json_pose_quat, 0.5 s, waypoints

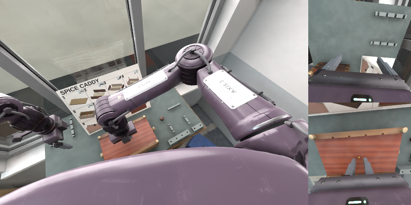R 293 104 121, 0 0 -100, 34 -94 0, 24. L 340 387 149, 0 0 -100, 94 33 0, 110. Base. Camera 123 -6 712, 52 -8 -85, -15 -99 0
{"right": {"position": [0.293, 0.104, 0.121], "rotation": [0.001, -0.985, -0.175, 0.002], "gripper": 0.024}, "left": {"position": [0.340, 0.387, 0.149], "rotation": [0.002, 0.577, 0.817, -0.001], "gripper": 0.110}, "base": [0.000, 0.000, 0.000]}

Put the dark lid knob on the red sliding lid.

{"right": {"position": [0.338, 0.023, 0.139], "rotation": [-0.001, -0.905, -0.425, 0.000], "gripper": 0.052}}
